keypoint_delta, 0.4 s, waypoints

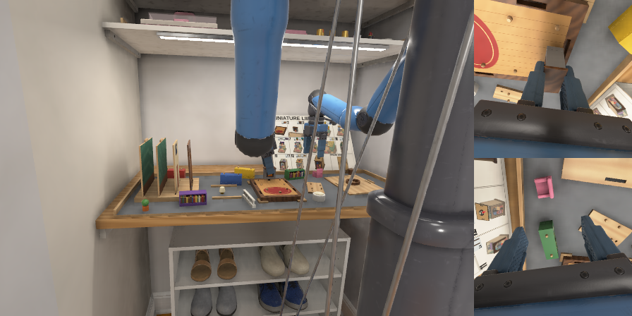R 332 205 1047, 0 100 -1, 42 -1 -91, 76. L 133 258 946, 28 95 11, -15 -7 99, 25. Base. Camera 328, 1 22 98, 100 -2 0

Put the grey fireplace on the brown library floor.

R499500500 L500505501500501494499500504 B501500500
